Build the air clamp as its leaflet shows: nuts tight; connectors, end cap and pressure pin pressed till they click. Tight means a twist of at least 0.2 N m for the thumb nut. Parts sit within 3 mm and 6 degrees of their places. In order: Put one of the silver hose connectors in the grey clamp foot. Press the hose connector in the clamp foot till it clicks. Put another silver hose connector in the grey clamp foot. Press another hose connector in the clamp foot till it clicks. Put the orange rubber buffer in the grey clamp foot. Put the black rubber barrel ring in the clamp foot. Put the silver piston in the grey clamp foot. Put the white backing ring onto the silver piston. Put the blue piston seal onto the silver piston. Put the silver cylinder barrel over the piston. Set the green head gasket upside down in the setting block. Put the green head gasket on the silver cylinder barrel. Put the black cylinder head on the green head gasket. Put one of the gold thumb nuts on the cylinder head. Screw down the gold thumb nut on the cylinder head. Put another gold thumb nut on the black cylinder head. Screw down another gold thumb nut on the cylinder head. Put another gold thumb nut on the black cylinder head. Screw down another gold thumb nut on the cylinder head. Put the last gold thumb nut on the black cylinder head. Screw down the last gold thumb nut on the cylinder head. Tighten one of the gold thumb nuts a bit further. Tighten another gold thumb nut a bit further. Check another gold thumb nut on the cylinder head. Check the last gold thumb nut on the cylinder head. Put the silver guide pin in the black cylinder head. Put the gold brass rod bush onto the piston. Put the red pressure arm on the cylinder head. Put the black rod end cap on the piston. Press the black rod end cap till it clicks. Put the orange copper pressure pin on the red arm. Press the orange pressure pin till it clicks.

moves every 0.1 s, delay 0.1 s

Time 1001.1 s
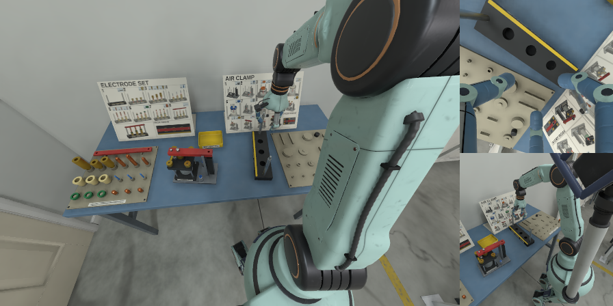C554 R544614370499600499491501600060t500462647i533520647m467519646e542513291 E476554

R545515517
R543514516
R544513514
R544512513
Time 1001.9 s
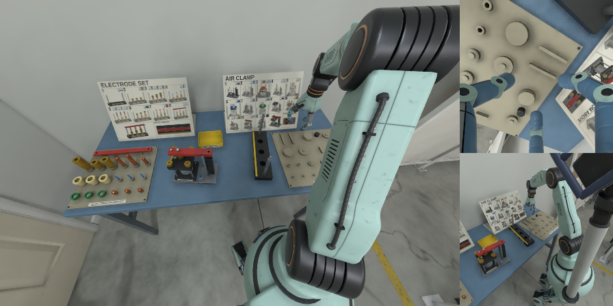C554 R583626384500600499491501600060t500462647i533520647m467519646e557524309 E476554

R545516513
R544515514
R543515515
R541515515
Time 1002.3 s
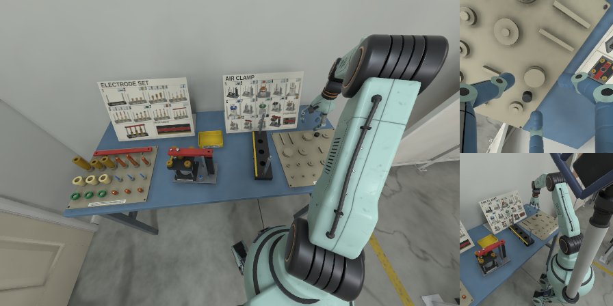C554 R603633391500600499491501600060t500462647i533520647m467519646e567534318 E476554

R539516514
R534517511
R526520508
R515523504
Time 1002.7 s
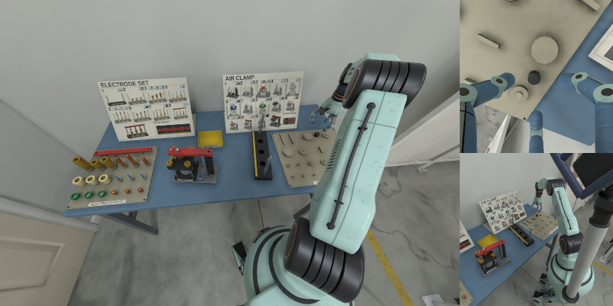C554 R619640396500600499491501600060t500462647i533520647m467519646e578547325 E476554

R506523501
R501521501
R500518501
R500514501
